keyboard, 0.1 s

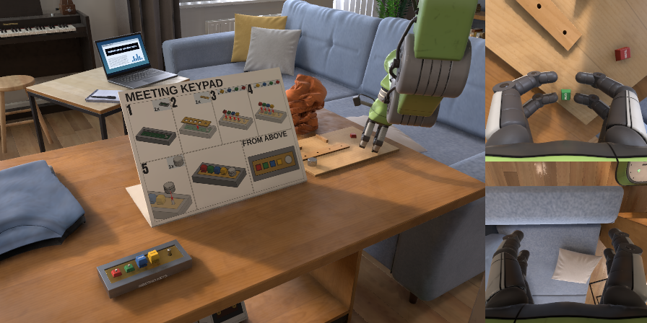R 938 367 1472, 0 100 0, -85 0 -53, 126, tips 18 -74 147, 18 74 147, -18 74 147, -18 -74 147. L 370 555 1181, -22 97 7, 31 0 95, 24, tips 18 20 131, 18 -20 131, -18 -20 131, -18 20 131. Base. Camera 574, 0 46 89, 100 -1 0

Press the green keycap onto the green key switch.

L> f1
